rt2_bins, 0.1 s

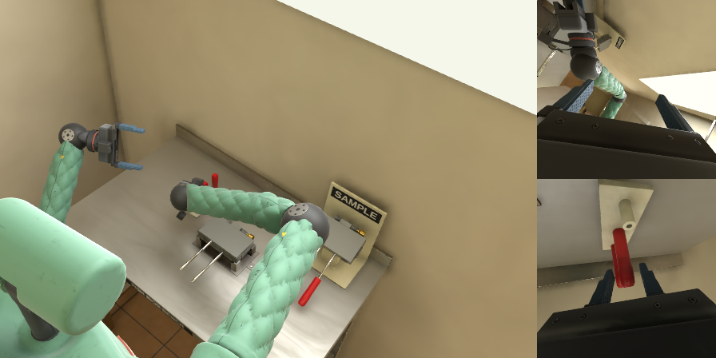R 809 347 89, 75 27 -61, -34 94 0, 44. L 642 461 320, 45 -89 0, 35 18 92, 110. Camera -50 -414 1348, 60 35 -72, 59 -80 10

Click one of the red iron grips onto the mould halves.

0 129 129 127 128 128 128 153 128 128 128 128 128 128 0
